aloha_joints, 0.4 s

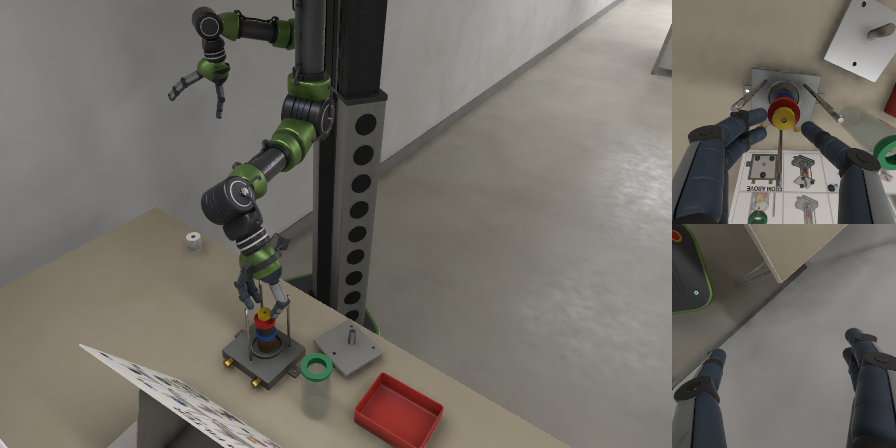R joints 0 -40 142 0 -111 0, 270 -220 272, 52 0 -85, 85 0 52, 126, tips 0 -75 146, 12 74 147, -12 74 147. L joints 45 -6 98 -39 -82 -102, 282 522 149, 0 0 -100, -52 85 0, 37, tips 0 28 145, 12 -26 147, -12 -26 147. Torso joints 816. Base. Camera 442 1222 882, -33 -73 -59, -92 38 4
[0.790, -0.112, 1.711, -0.683, -1.439, -1.773, 0.29, 0.000, 0.028, 0.145, 0.012, -0.026, 0.147, -0.012, -0.026, 0.147, -0.002, -0.691, 2.473, -0.002, -1.929, -0.001, 1.00, 0.000, -0.075, 0.146, 0.012, 0.074, 0.147, -0.012, 0.074, 0.147, 0.816, 0.000, 0.000, 0.000]

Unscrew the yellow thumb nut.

[0.795, -0.125, 1.672, -0.676, -1.342, -1.813, 0.30, 0.000, 0.028, 0.146, 0.012, -0.027, 0.147, -0.012, -0.027, 0.147, -0.006, -0.691, 2.473, -0.002, -1.929, 0.003, 1.00, 0.000, -0.075, 0.146, 0.012, 0.074, 0.147, -0.012, 0.074, 0.147, 0.816, 0.000, 0.000, 0.000]
